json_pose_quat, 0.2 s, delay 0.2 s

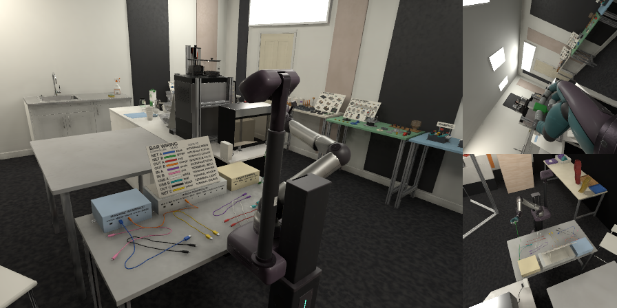R 513 -437 619, 95 12 30, 13 -99 0, 4, tips 17 33 107, 18 60 108, 7 45 63, -10 43 56, -22 42 51. Base. Camera -637 791 901, 73 -59 -34, -62 -79 4
{"arm": {"position": [0.513, -0.437, 0.619], "rotation": [0.051, -0.589, -0.037, -0.806], "gripper": 0.004, "thumb": [0.017, 0.033, 0.107], "index": [0.018, 0.060, 0.108], "middle": [0.007, 0.045, 0.063], "ring": [-0.010, 0.043, 0.056], "little": [-0.022, 0.042, 0.051]}, "base": [0.000, 0.000, 0.000]}

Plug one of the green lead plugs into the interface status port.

{"arm": {"position": [0.499, -0.437, 0.743], "rotation": [0.058, -0.563, -0.041, -0.823], "gripper": 0.000, "thumb": [0.018, 0.040, 0.104], "index": [0.019, 0.053, 0.104], "ring": [-0.010, 0.044, 0.056], "little": [-0.021, 0.042, 0.051]}}
